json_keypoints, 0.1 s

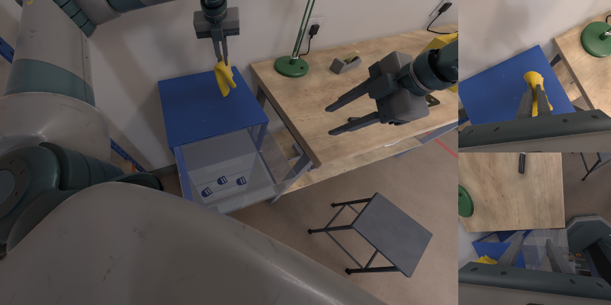R 517 -95 345, 16 34 -93, -86 -41 -30, 60. L 647 319 341, 31 6 -95, 42 -90 9, 10. Camera 116 31 675, 46 23 -86, 44 -90 0
{"right": {"points": [497.8, -135.4, 456.4, 551.8, -78.7, 357.0, 482.8, -111.5, 333.1]}, "left": {"points": [609.6, 311.9, 454.7, 653.8, 305.0, 342.3, 640.9, 332.5, 339.7]}}

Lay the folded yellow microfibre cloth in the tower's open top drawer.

{"right": {"points": [497.7, -135.2, 456.4, 551.7, -78.5, 357.0, 482.8, -111.3, 333.0]}, "left": {"points": [609.5, 311.6, 454.5, 652.5, 307.3, 341.8, 641.7, 330.2, 339.7]}}
